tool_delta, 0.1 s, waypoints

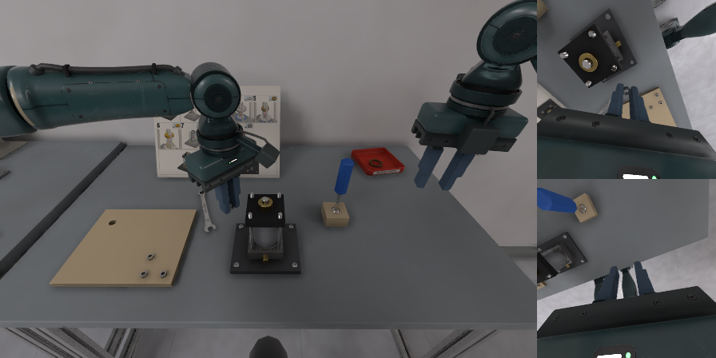R 273 240 304, 0 100 0, 99 0 -17, 28. L -73 309 321, 0 100 0, -68 -1 -73, 12. Base. Head 0 38. Camera 496, 0 62 79, 100 0 0

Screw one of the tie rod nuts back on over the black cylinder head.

R500500500500500498500 L522475504501500464488 E501499
